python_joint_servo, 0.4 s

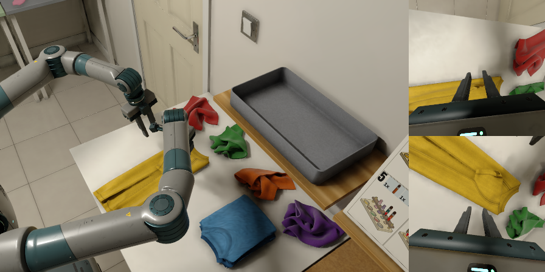R joints 98 25 -96 88 -88 81 -57, 691 -89 97, 12 7 -99, 86 49 14, 33. L joints 91 33 -85 98 84 -88 -13, 666 140 95, 17 -5 -98, 96 22 15, 34. Torso joints 580. Base. Camera 310 -815 1115, 37 58 -73, 84 -54 0
right.servo_j([1.702, 0.434, -1.670, 1.532, -1.533, 1.411, -0.994])
right.gripper.move(0.033)
left.servo_j([1.585, 0.572, -1.491, 1.710, 1.461, -1.536, -0.221])
left.gripper.move(0.034)
torso.move(0.580)
base.move(0.000, 0.000, 0.000)

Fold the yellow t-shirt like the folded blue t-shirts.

right.servo_j([1.682, 0.415, -1.683, 1.489, -1.573, 1.387, -0.716])
left.servo_j([1.553, 0.479, -1.493, 1.509, 1.458, -1.500, -0.423])
